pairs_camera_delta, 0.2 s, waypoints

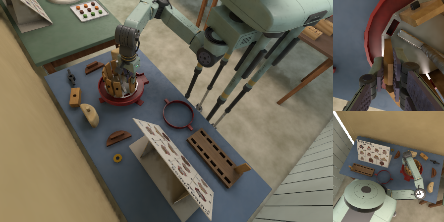R -176 -158 831, -12 47 87, -85 -50 15, 11. Base. Camera 840, 12 -49 -86

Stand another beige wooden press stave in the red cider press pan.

position x=+0 y=+1 z=+2 grip=-11 | base forward=+1 left=+0 turn_left=+0.0
